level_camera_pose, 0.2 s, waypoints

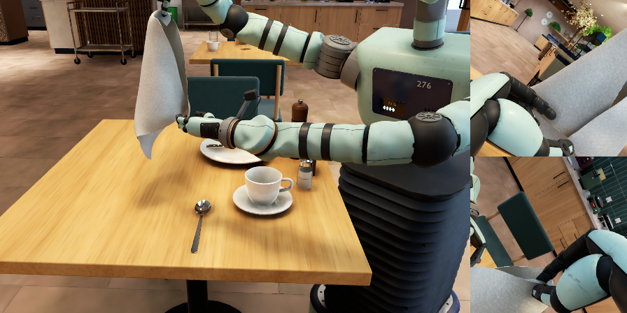R -153 66 864, -20 97 -13, 14 -10 -98, 0, tips 12 33 103, 14 45 104, 6 38 53. L -103 281 802, -40 5 92, 92 0 40, 17, tips 13 -19 104, 13 -59 106, 5 -36 62. Camera 492, 0 43 90, 100 0 0
R462516466480597487514490402000t500500500i500500500m500500500 L474570451460505592592500540017t500500500i500500500m500500500

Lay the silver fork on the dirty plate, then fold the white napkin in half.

Rt502512496i502488495 L474570452460506591592500540014t500498500i500503499
